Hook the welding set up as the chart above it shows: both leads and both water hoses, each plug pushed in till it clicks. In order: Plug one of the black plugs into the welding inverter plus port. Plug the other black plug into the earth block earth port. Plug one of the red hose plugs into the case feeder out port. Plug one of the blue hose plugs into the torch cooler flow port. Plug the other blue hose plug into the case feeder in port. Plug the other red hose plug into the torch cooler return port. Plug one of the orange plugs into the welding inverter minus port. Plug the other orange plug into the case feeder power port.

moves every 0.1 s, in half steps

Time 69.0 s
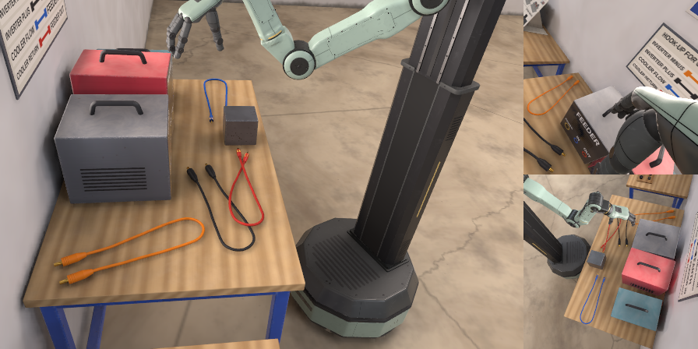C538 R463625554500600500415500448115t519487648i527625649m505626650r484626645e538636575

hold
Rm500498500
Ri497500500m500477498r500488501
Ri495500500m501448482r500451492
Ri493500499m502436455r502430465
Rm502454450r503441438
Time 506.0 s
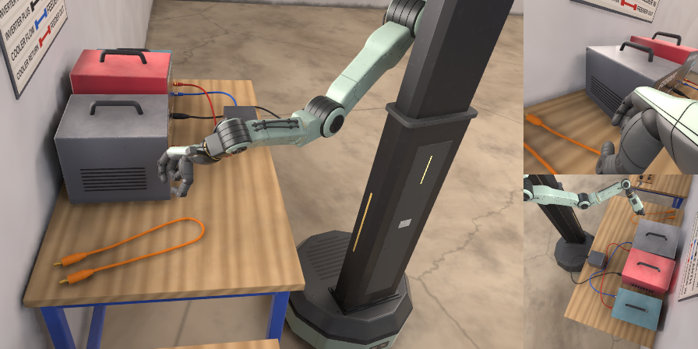C538 R450693475466591474437499578019t522529629i523583630m507552590r487548580e557657526

R457498466498498501500
R466498476
R478498487
R490498495
hold
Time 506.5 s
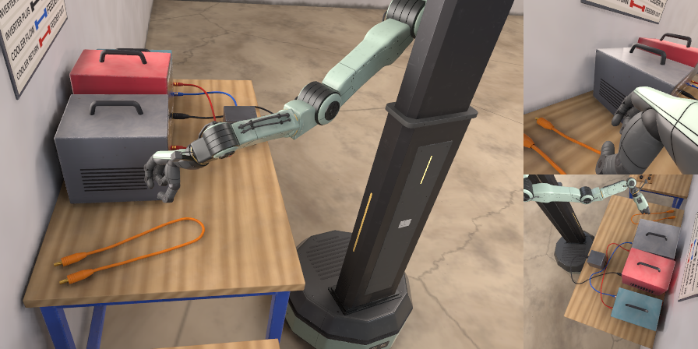C538 R444693470466590473437499578019t522529629i523583630m507552590r487548580e550644520

hold
hold
hold
R501500502
R503500503
hold
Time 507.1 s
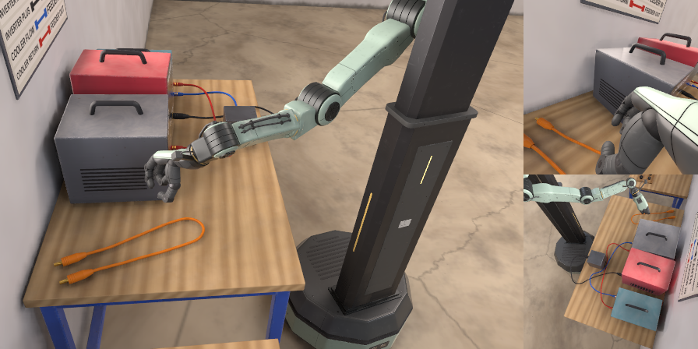C538 R444693470466590473437499578019t522529629i523583630m507552590r487548580e551645521

hold
R500500500
R498500501
B500500501
hold
B500500502
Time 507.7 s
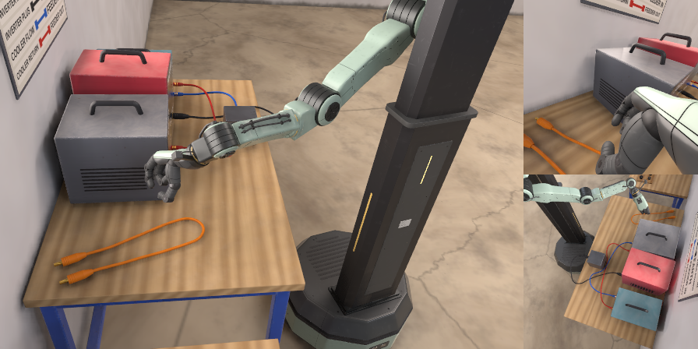C538 R444693470466590473437499578019t522529629i523583630m507552590r487548580e551645521

R500500503 B500500503
R498500504 B500500504
R498500507 B500500504
R497500508 B500500504
R495500510500502500500 B500500504
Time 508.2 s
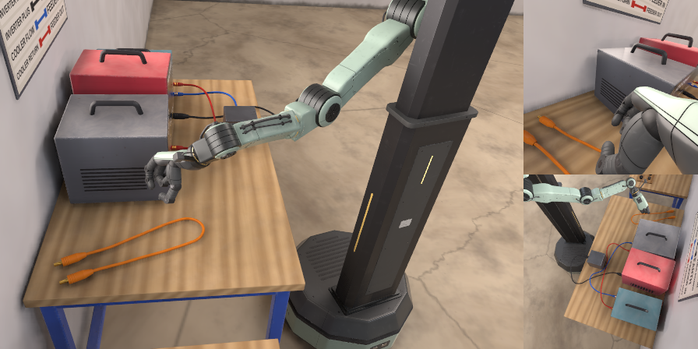C538 R445693469466590473436499577019t522529629i523583630m507552590r487548580e551646521

R495500512 B500500505
R493500514500502500500 B500500506
R493500514500502500500 B500500506
R495498512500502500500 B500500506
R495500515500502500500 B500500507
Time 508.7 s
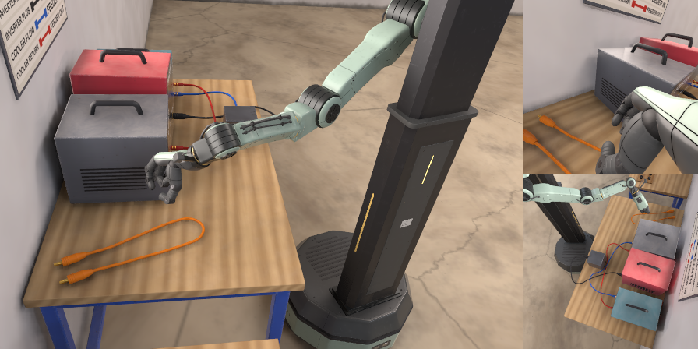C538 R445693469467590473436500577019t522529629i523583630m507552590r487548580e551646521

R492500515500504500500 B500500508
R490498516 B500500509
R490498519500502500500 B500500509
R490500522500504500500 B500500509
R488498523500504500500 B500500509
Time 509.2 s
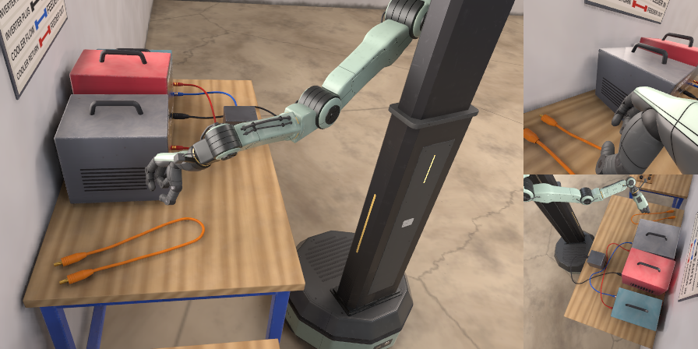C538 R445693468467590472436500577019t522529629i523583630m507552590r487548580e551647520

R488500523500504500500 B500500510
R488500526500504500500 B500500511
R488500526500504500500 B500500512
R488500526500504500500 B500500512
R487500527500504500500 B500500512
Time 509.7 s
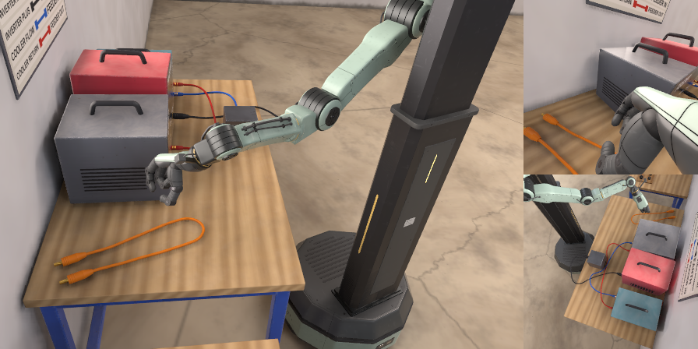C538 R446693467467590472435500576019t522529629i523583630m507552590r487548580e551648520

R485500531500506500500 B500500512
R483500533500506500500 B500500513
R483500533500506500500 B500500514
R485500531 B500500514
R483498533501504502500 B500500515
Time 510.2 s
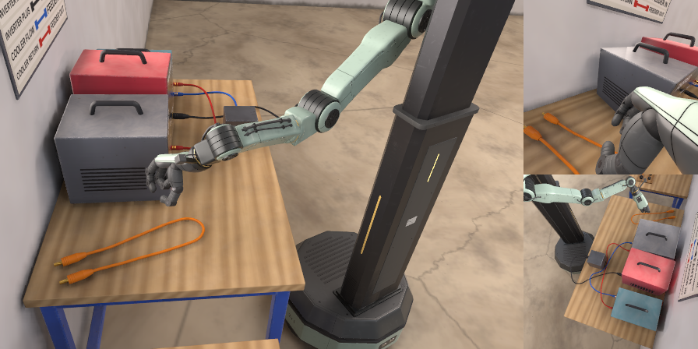C538 R446693466467590472435500576019t522529629i523583630m507552590r487548580e551650520

R482498537501506502500 B500500515
R482500537500508500500 B500500516
R480500538500508500500 B500500516
R480500538500506500500 B500500516
R480500541500506500500 B500500516
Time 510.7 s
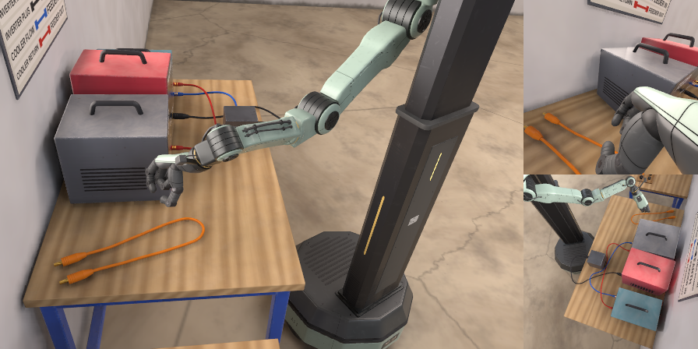C538 R446693466467590472435500576019t522529629i523583630m507552590r487548580e551651519

R480500544500506500500 B500500517
R478500542500506500500 B500500518
R480500541500508500500 B500500518
R478498542500508500500 B500500518
R477498546500508500500 B500500519
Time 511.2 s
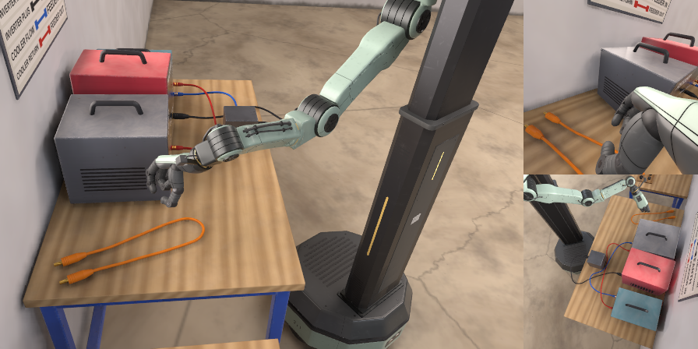C538 R447693465467590472435500576019t522529629i523583630m507552590r487548580e551653519

R475500548501508502500 B500500519
R477500546501506502500 B500500519
R477500546500508500500 B500500520
R476500549500508500500 B500500520
R475500551500508500500 B500500521
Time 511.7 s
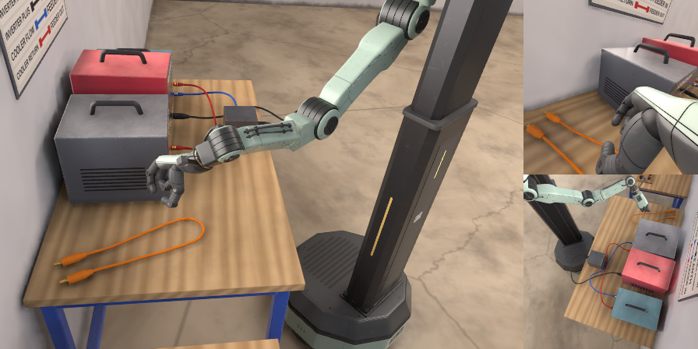C538 R447693465467590472434500575019t522529629i523583630m507552590r487548580e551655519

R473500552500508500500 B500500521
R473498552500508500500 B500500521
R473500552500510500500 B500500521
R472500553500510500500 B500500522
R472500553500508500500 B500500522
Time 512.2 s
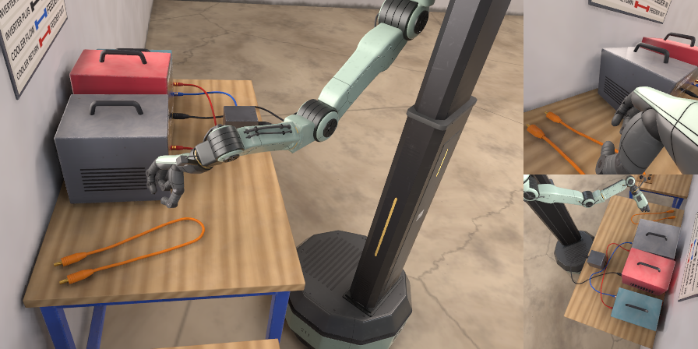C538 R447693465467590471434500575019t522529629i523583630m507552590r487548580e551657519

R473500555500508500500 B500500522
R473500555501510502500 B500500522
R472500556501510502500 B500500523
R472500556502508499500 B500500523
R470500557502510499500 B500500523
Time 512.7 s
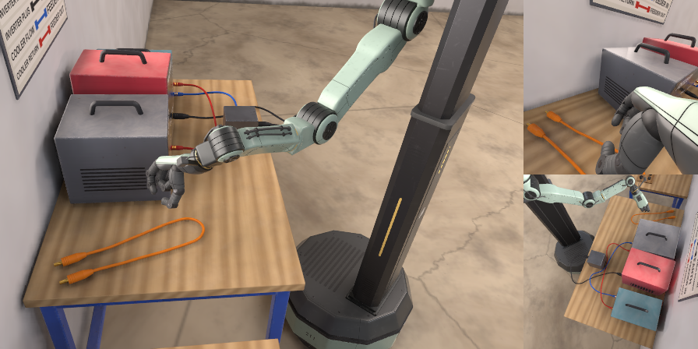C538 R447693464468590472434500575019t522529629i523583630m507552590r487548580e551659518

R470498557500510500500 B500500523
R472500559500510500500 B500500523
R470500560500510500500 B500500524
R469500559500510500500 B500500524
R469500559501510502500 B500500524
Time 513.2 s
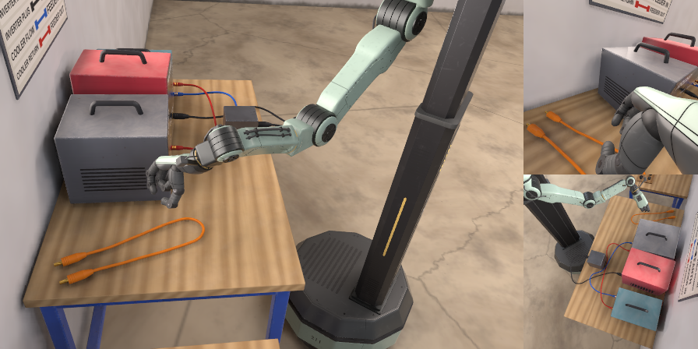C538 R447693464468590472434500575019t522529629i523583630m507552590r487548580e550660518

R470500560501510502500 B500500524
R470498560500510500500 B500500524
R468498561500510500500 B500500524
R468500561500510500500 B500500525
R468502561500510500500 B500500525
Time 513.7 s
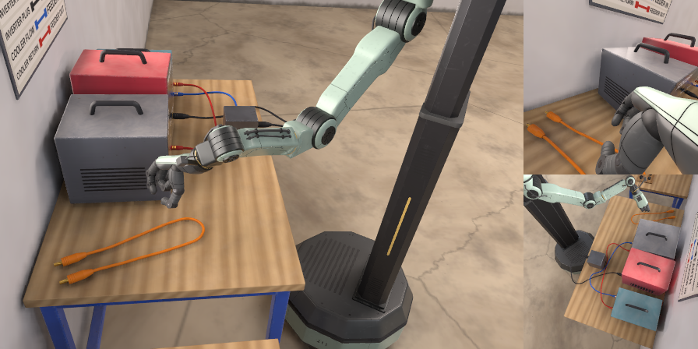C538 R447693464467590471434500575019t522529629i523583630m507552590r487548580e550662517

R470500560500510500500 B500500524
R470498563500510500500 B500500524
R468498564501510502500 B500500525
R468500561501510502500 B500500525
R468500561500510500500 B500500525
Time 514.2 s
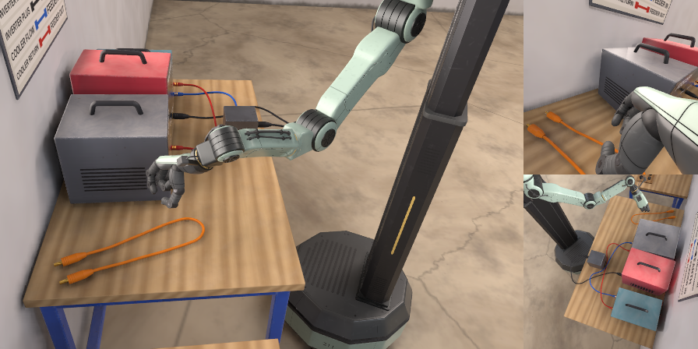C538 R447693465467590471434500575019t522529629i523583630m507552590r487548580e551664517

R468500561500510500500 B500500525
R468500561500510500500 B500500525
R467500563500510500500 B500500525
R467500566501510502500 B500500525
R468500564501512502500 B500500525
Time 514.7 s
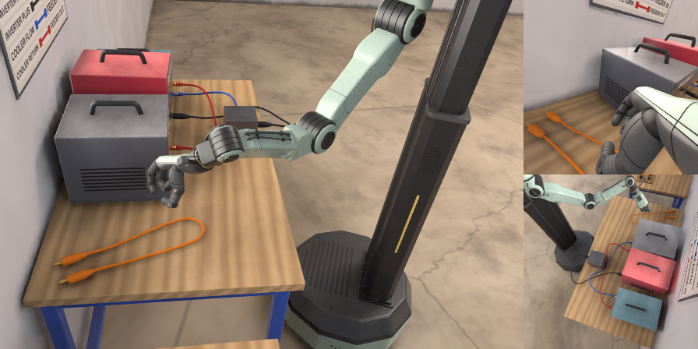C538 R447693465467590472434500575019t522529629i523583630m507552590r487548580e551665516

R468500561500512500500 B500500525
R467500563500510500500 B500500525
R468500564500510500500 B500500525
R468500564500510500500 B500500524
R468500564502510499500 B500500524
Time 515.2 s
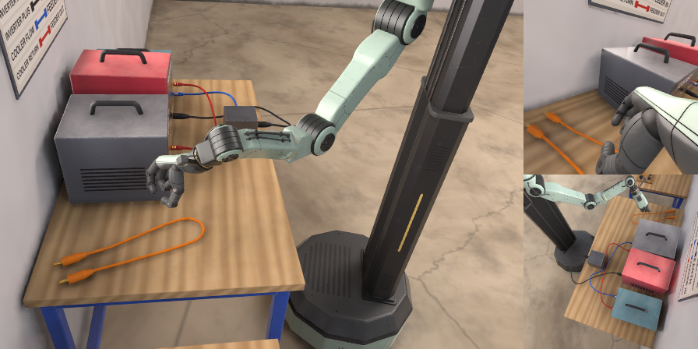C538 R447693465467590471434500575019t522529629i523583630m507552590r487548580e551667516

R468500561502510499500 B500500525
R469498559501510502500 B500500525
R470500560501510502500 B500500524
R470500563500510500500 B500500524
R468498564500512500500 B500500524
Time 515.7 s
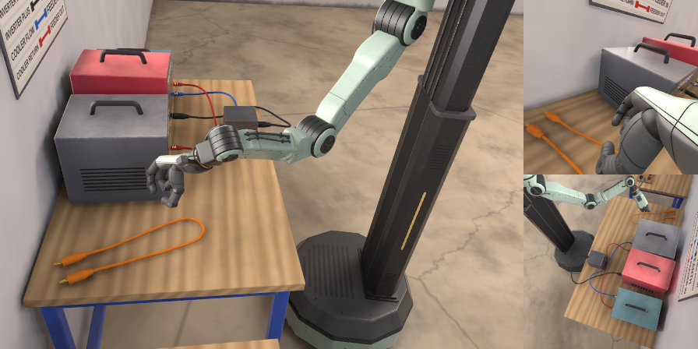C538 R447693465467590472434500575019t522529629i523583630m507552590r487548580e551668515

R468498561500512500500 B500500524
R469500559500510500500 B500500524
R469500559501508502500 B500500523
R468500561501510502500 B500500523
R471500562500510500500 B500500523
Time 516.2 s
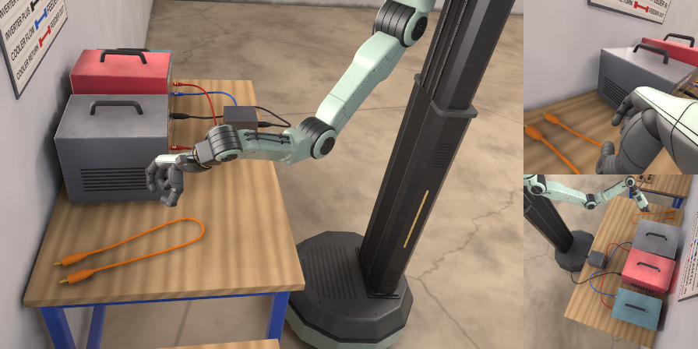C538 R446693466467590472435500576019t522529629i523583630m507552590r487548580e551669514

R472500559500510500500 B500500523
R470500557500510500500 B500500523
R472500556500510500500 B500500522
R472500556500510500500 B500500522
R472500559501508502500 B500500522
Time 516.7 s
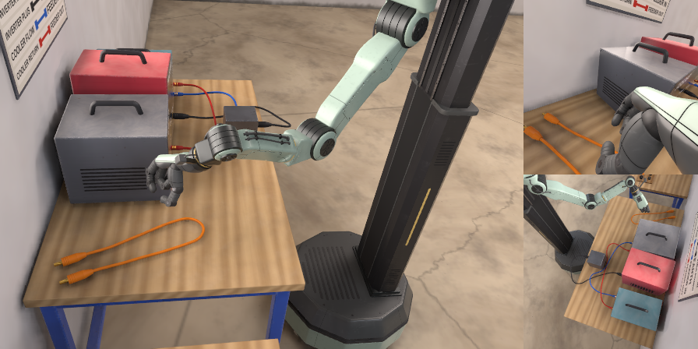C538 R446693466467590472435500576019t522529629i523583630m507552590r487548580e551669514

R472500556501508502500 B500500522
R470500555500510500500 B500500521
R472498553500510500500 B500500521
R473498555500508500500 B500500521
R473500555500508500500 B500500521
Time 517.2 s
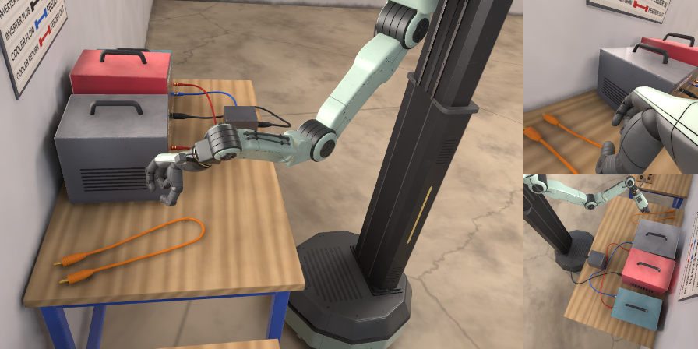C538 R446693467467590472435500576019t522529629i523583630m507552590r487548580e551670513

R475500553500510500500 B500500520
R475500551500510500500 B500500519
R473500552501508502500 B500500519
R475500551503508500500 B500500519
R476500549502508499500 B500500519
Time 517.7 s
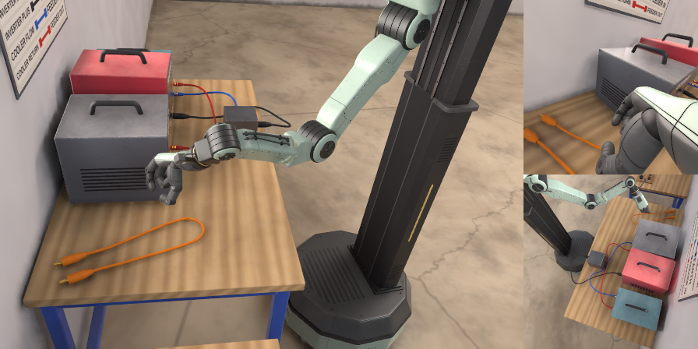C538 R446693467467590472436500576019t522529629i523583630m507552590r487548580e551671513

R477500546500508500500 B500500519
R477500546500508500500 B500500518
R477500546500508500500 B500500517
R475500548500508500500 B500500517
R478500545500506500500 B500500517
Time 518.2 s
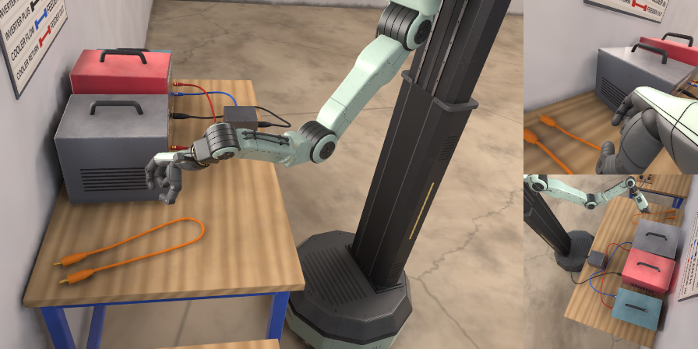C538 R445693468467590472436500577019t522529629i523583630m507552590r487548580e551671512

R481500543501506502500 B500500516
R480500541501508502500 B500500516
R478500542500508500500 B500500516
R480500541500506500500 B500500515
R481500540500506500500 B500500514
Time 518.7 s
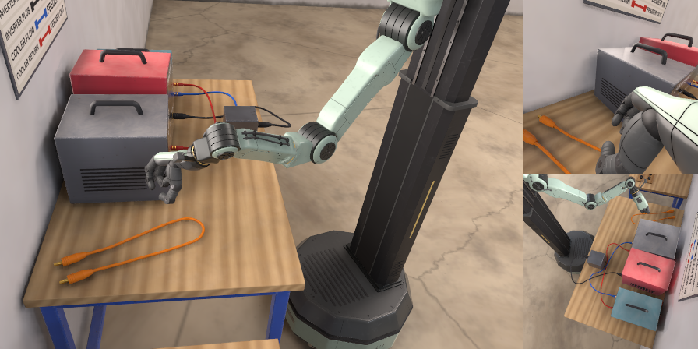C538 R445693469467590472436500577019t522529629i523583630m507552590r487548580e552671512

R482500537500506500500 B500500514
R482498537500506500500 B500500514
R482500537500506500500 B500500513
R482500537500506500500 B500500513
R483500533500506500500 B500500512
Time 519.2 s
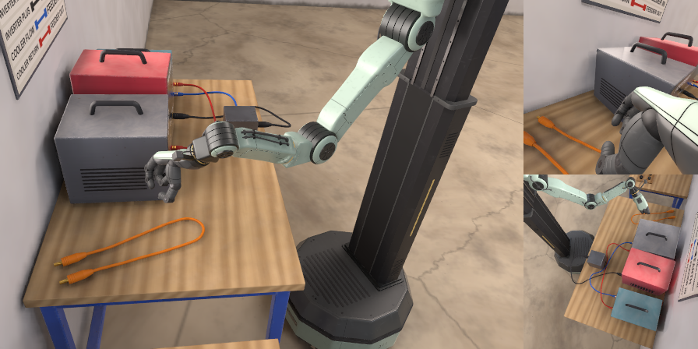C538 R444693470467590472436500577019t522529629i523583630m507552590r487548580e552671512

R485500531501506502500 B500500512
R485500531501506502500 B500500511
R486500530500504500500 B500500511
R485498529500504500500 B500500511
R487500527500504500500 B500500510
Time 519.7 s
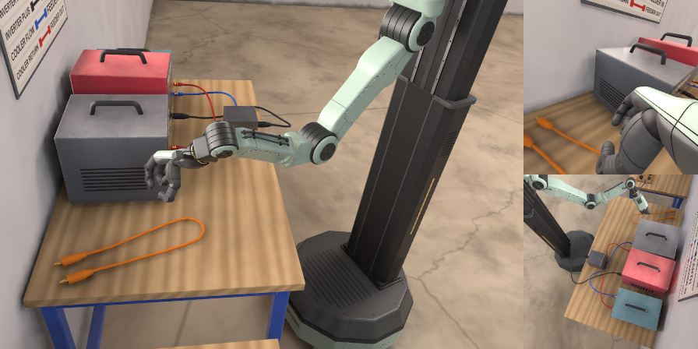C538 R444693470466590473436500577019t522529629i523583630m507552590r487548580e552672512

R488500526500504500500 B500500509
R488500526500504500500 B500500508
R487498525500504500500 B500500508
R490500522500504500500 B500500508
R490500519500504500500 B500500507
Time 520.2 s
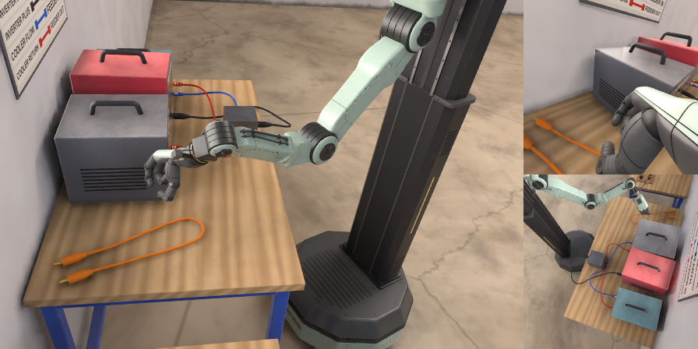C538 R444693471466590473437500578019t522529629i523583630m507552590r487548580e552672512

R490500519500504500500 B500500507
R490498519 B500500506
R492500518500502500500 B500500506
R493500517500504500500 B500500505
R495500512 B500500504
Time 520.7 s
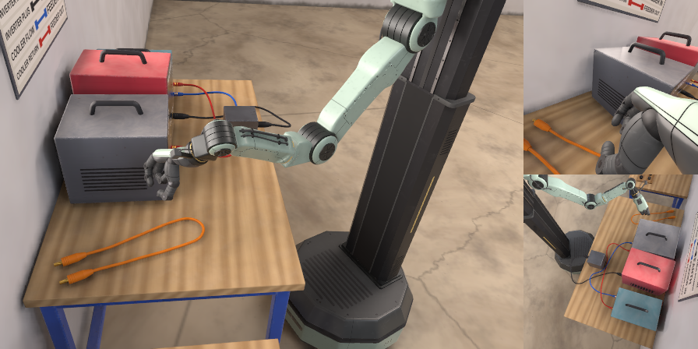C538 R443693472466590473438500578019t522529629i523583630m507552590r487548580e552672512

R493500514 B500500504
R493500514501502502500 B500500504
R495500510 B500500503
R498500507500502500500
R498500507 B500500501
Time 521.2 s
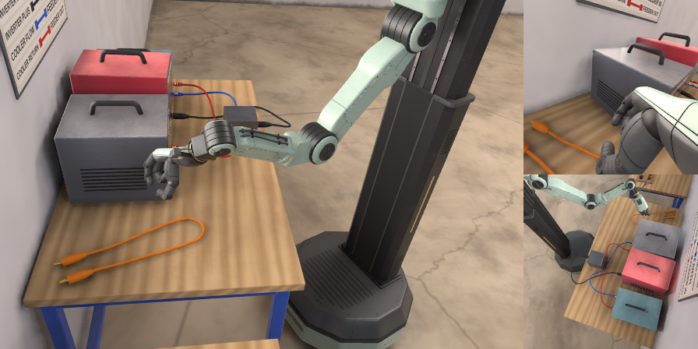C538 R443693473466590473438500578019t522529629i523583630m507552590r487548580e552672512

R497500508 B500500501
hold
R510498481500498500500 B500500501
R513498478 B501500502
R509500495 B503500504
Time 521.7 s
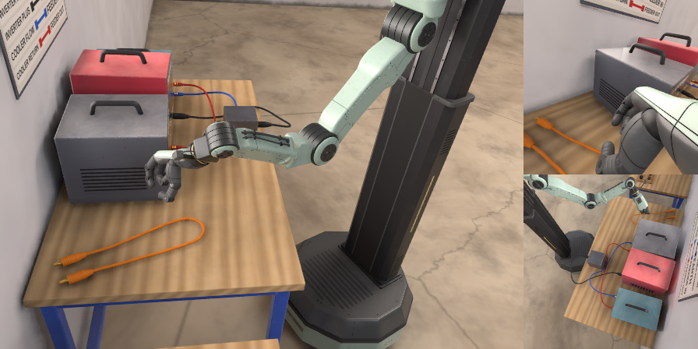C538 R444692470466590473437500578019t522529629i523583630m507552590r487548580e552672511

R505502512 B504500506
R503500519 B506500508
R502500524500502500500 B507500510
R502500527500504500500 B508500512
R503502531502504499500 B509500513
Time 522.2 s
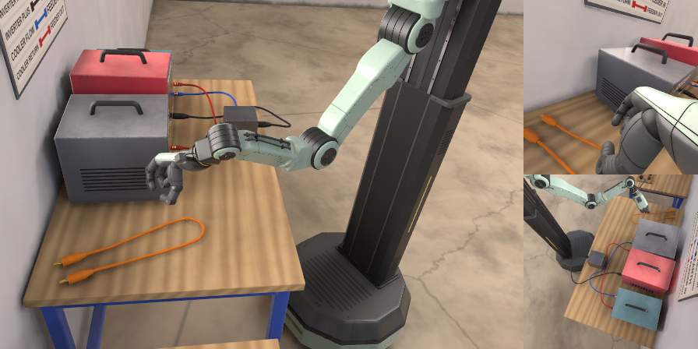C538 R446693467467590472435500576019t522529629i523583630m507552590r487548580e553674510

R503500540502504499500 B511500515
R502500548500506500500 B512500516
R501502550500506500500 B512500518
R502500554500506500500 B513500519
R503500558500508500500 B514500520
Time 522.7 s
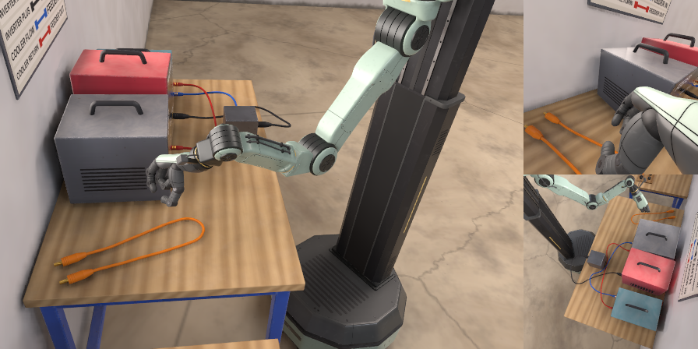C538 R447692466467590471434500575019t522529629i523583630m507552590r487548580e552678508

R498500562500508500500 B515500521
R498502565502508499500 B515500522
R498500568502508499500 B516500523
R500500571500510500500 B516500524
R499502572500510500500 B516501524
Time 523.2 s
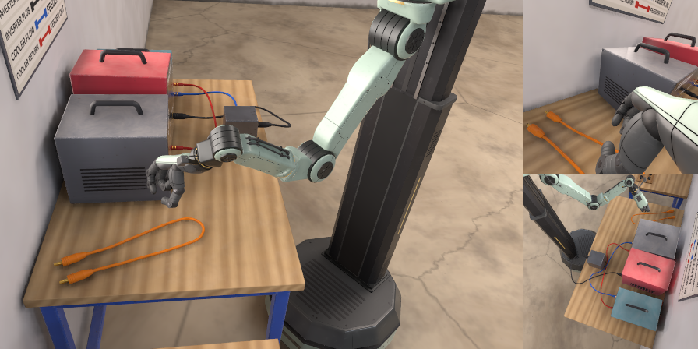C538 R447693465467590471434500575019t522529629i523583630m507552590r487548580e551682505

R497500574500510500500 B516501523
R494500576501510502500 B517500522
R494500579503510500500 B516500522
R496500575502510499500 B516500523
R498500571500510500500 B515500522
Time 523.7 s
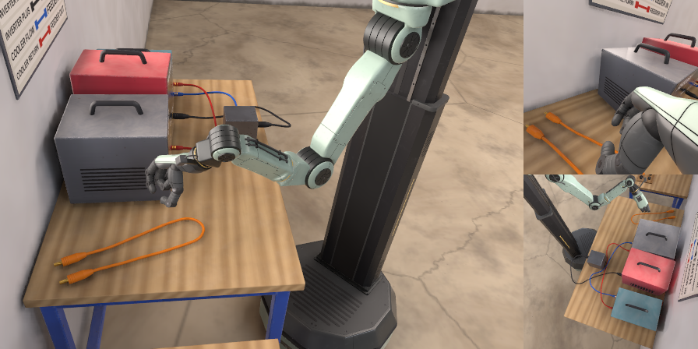C538 R446693465467590472434500575019t522529629i523583630m507552590r487548580e550686502

R498500568500508500500 B514500521
R496500566500508500500 B514500520
R495500565500510500500 B514500519
R495500562502508499500 B512500518
R494500558503508500500 B511500516
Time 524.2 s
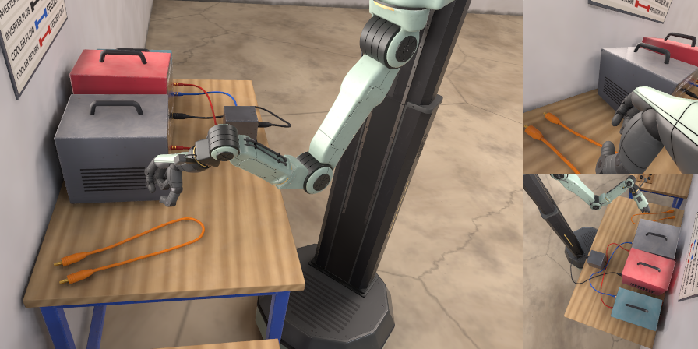C538 R446693466467590472434500575019t522529629i523583630m507552590r487548580e550689499

R496500554501508502500 B511500514
R496500551500506500500 B509500513
R495500544500506500500 B508500512
R496498538500506500500 B507500509
R496500532500506500500 B505500507
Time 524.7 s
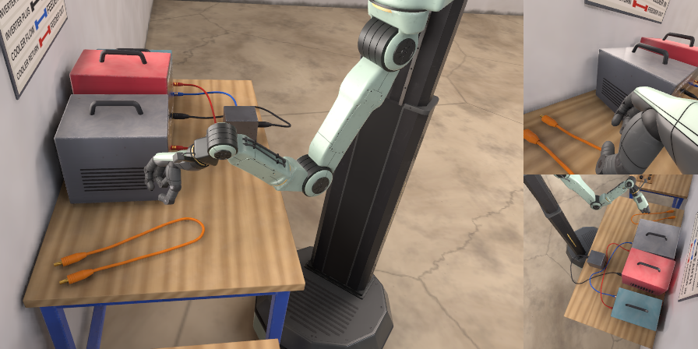C538 R445693468467590472436500577019t522529629i523583630m507552590r487548580e550690497

R497500527 B504500505
R497498521501502502500 B503500504
R496500514500504500500
R495502510
R495500510
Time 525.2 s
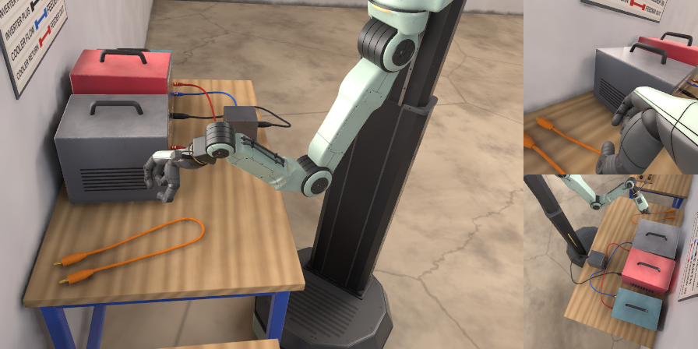C538 R444693470466590472437500578019t522529629i523583630m507552590r487548580e549690497

hold
R500498503
hold
hold
R484502490
